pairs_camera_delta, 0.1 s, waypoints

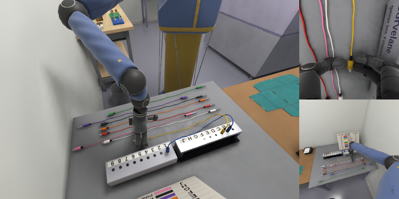R -52 206 696, -6 79 61, 20 60 -77, 24, tips 0 -24 158, 15 23 160, -15 22 160. Base. Camera 652, -5 -68 -73

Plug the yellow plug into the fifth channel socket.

position x=-1 y=+1 z=+2 rotation rx=-0.6 ry=+0.1 rz=+0.0 grip=-8 thumb thumb_x=+0 thumb_y=+4 thumb_z=+1 index index_x=+0 index_y=-5 index_z=+0 middle middle_x=+0 middle_y=-5 middle_z=+0 | base forward=+0 left=+0 turn_left=+0.0
